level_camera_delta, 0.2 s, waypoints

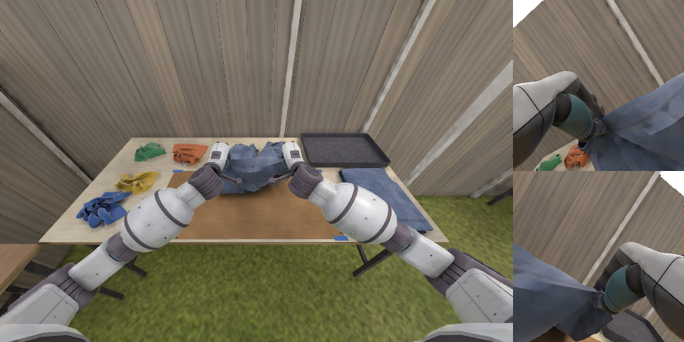R 128 499 578, 0 79 62, 0 -62 79, 0, tips 19 43 153, 26 65 155, 5 62 153. L -136 500 578, -1 78 62, 1 62 -78, 0, tips 21 -46 154, 33 -62 155, 5 -62 154. Base. Head 0 45. Camera 1547, 0 71 71, 100 0 0

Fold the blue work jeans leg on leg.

R500499500t505528489i503479491m501494497 L500499501500500500501t504472489i496518492m501507496 E500500
